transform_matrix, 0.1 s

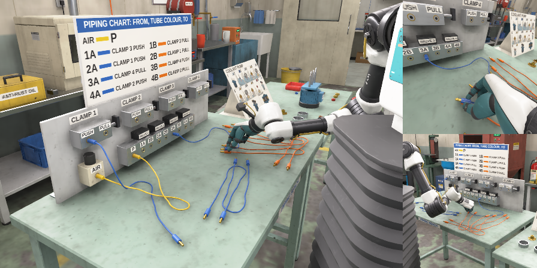R 379 -447 26, 50 8 -86, 16 -99 0, 0, tips 16 36 124, 16 57 125, 7 44 64, -10 41 57, -21 41 52. Base. Camera 486 638 528, 0 -92 -38, -100 0 1
matrix: 0.853 0.156 0.498 0.379 0.134 -0.988 0.080 -0.447 0.504 -0.001 -0.864 0.026; gripper: 0.000; thumb: 0.016 0.036 0.124; index: 0.016 0.057 0.125; middle: 0.007 0.044 0.064; ring: -0.010 0.041 0.057; little: -0.021 0.041 0.052
base: 0.000 0.000 0.000

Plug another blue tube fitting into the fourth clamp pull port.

matrix: 0.853 0.156 0.498 0.379 0.134 -0.988 0.080 -0.447 0.504 -0.001 -0.864 0.030; thumb: 0.017 0.046 0.120; index: 0.017 0.047 0.122; middle: 0.007 0.045 0.063; little: -0.021 0.041 0.051
